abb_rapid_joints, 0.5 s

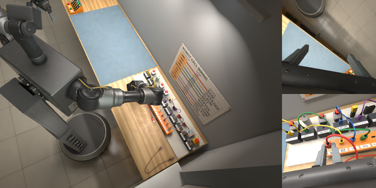R joints 66 39 -119 98 -30 -69 -22, 539 -351 119, 64 -33 -69, -45 -89 1, 15. L joints -15 128 20 129 -67 29 146, 368 436 512, 0 0 -100, 0 100 0, 110. Torso joints 924. Base. Camera -103 -585 1360, 42 18 -89, 59 -80 11
T_ROB_R: MoveAbsJ [65.9,38.9,-119.5,97.9,-30.3,-69.1,-21.8], vmax, fine, tool0;
T_ROB_R: g_MoveTo 14.9;
T_ROB_L: MoveAbsJ [-14.7,127.6,20.4,128.5,-66.8,28.6,146.4], vmax, fine, tool0;
T_ROB_L: g_MoveTo 110.0;
Set_torso [924.3];
Set_base [0.0,0.0,0.0];

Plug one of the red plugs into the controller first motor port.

T_ROB_R: MoveAbsJ [66.4,36.4,-125.2,91.0,-22.1,-63.9,-24.6], vmax, fine, tool0;
T_ROB_R: g_MoveTo 0.0;
T_ROB_L: MoveAbsJ [-14.7,127.6,20.4,128.5,-66.8,28.6,146.3], vmax, fine, tool0;
Set_base [0.1,-0.2,0.0];
